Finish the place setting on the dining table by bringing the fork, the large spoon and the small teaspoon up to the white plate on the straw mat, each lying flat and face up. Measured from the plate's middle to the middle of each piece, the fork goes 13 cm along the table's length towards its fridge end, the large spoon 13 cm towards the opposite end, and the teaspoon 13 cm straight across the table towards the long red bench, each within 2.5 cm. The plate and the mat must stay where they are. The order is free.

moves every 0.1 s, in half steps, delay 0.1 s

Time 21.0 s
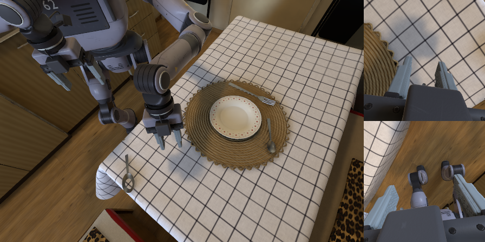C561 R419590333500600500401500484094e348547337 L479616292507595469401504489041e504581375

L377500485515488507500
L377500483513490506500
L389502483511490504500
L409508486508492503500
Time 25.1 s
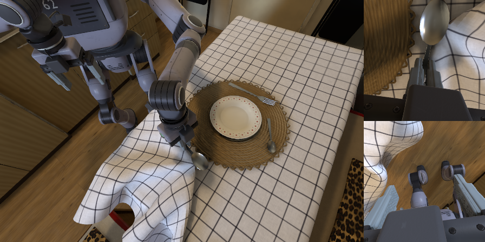C561 R419590333500600500401500484094e348547337 L495622294511599488427499431009e498581371

L604508518500474498500
L579512511500480498500
L552520507500486498500
L526520502
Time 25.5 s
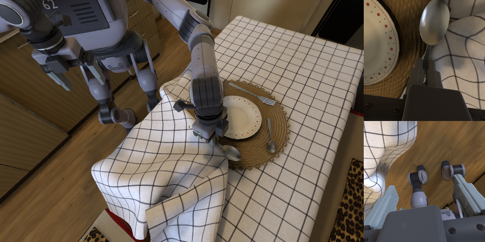C561 R419590333500600500401500484094e348547337 L515624298513599490440500420009e503579375

hold
hold
hold
hold
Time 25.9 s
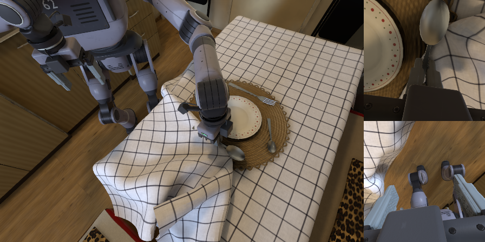C561 R419590333500600500401500484094e348547337 L517626298514599491441500419009e504580375

hold
hold
hold
hold
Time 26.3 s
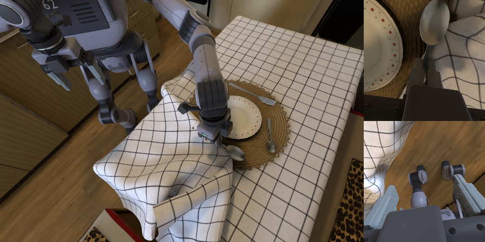C561 R419590333500600500401500484094e348547337 L517626298514599491441500419009e504580375

L500514498
L500528498
L500534498
L500528498498498500514
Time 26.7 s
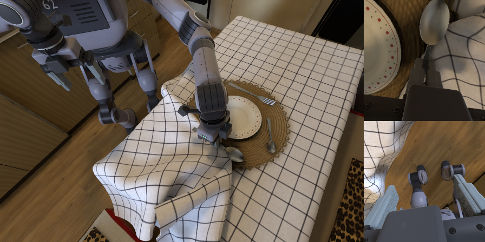C561 R419590333500600500401500484094e348547337 L517629298514599491441500419009e503581375

L500518498
L502510498500500500500
hold
L500502500
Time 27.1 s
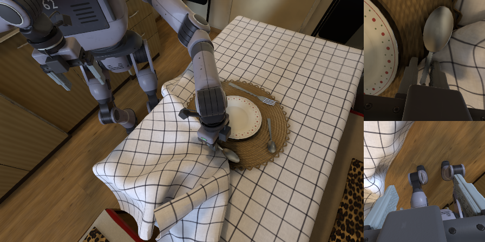C561 R419590333500600500401500484094e348547337 L517633298513599490441500419023e502582375

hold
L500502500
hold
hold
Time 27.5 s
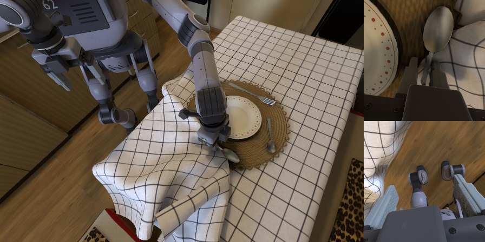C561 R419590333500600500401500484094e348547337 L517633298514599490441500419023e502582375

hold
L500484500
L499462504
L505436521e531478520
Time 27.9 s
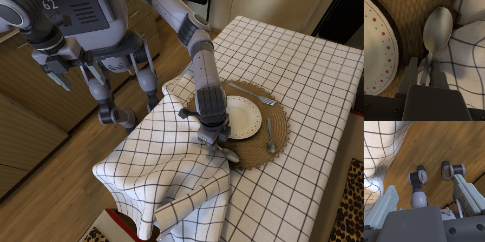C561 R419590333500600500401500484094e348547337 L517631298514599490441500419023e502582375

L507422544502500502540
L510422573503500505540
L510432593505500507540
L514444608505500505540
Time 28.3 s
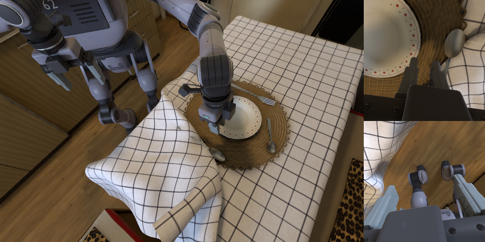C561 R419590333500600500401500484094e348547337 L518615308512599491441500419027e511578382

L517454616505500505540
L516464620505500507531e557476603
L516472620505500507500e552460608
L512480608505500505500e539460602
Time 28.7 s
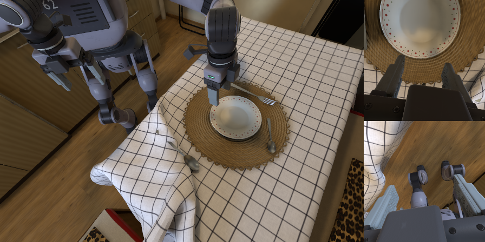C561 R419590333500600500401500484094e348547337 L521606332508599493441500419063e523576401

L509486593505500505500
L507492568
L504496545
L502500523502500502500
